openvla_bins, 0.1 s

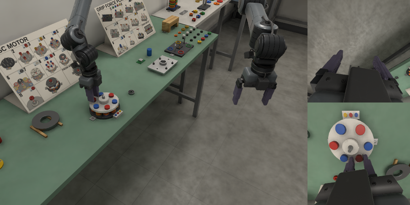R -269 -27 1120, -3 76 65, -39 59 -71, 30. L 339 -8 883, -3 76 65, -100 -2 -2, 94. Base. Camera 788, 3 -76 -65

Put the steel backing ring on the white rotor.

128 124 123 128 128 128 80 128 128 128 128 128 128 255 128 128 128
